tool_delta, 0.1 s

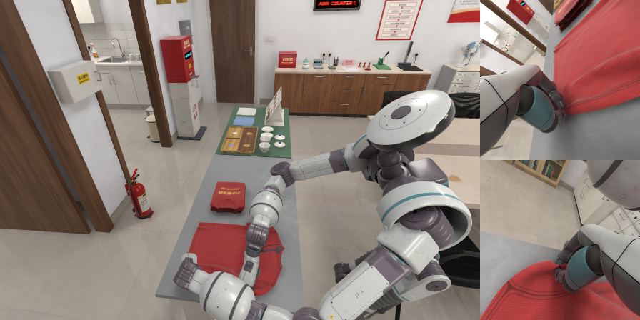R 20 1057 587, 2 100 4, -49 5 -87, 0, tips 23 53 149, 30 72 152, 6 74 152. L -263 1055 655, -26 97 5, 14 9 -99, 0, tips 22 -52 149, 30 -71 152, 6 -73 152. Base. Camera 1075, -1 55 83, 100 2 0

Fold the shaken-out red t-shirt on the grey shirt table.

R500500504500500500500t500498501i500499500m500499501 L500500505500500500503t500504502i500501501m500499501 B500500500
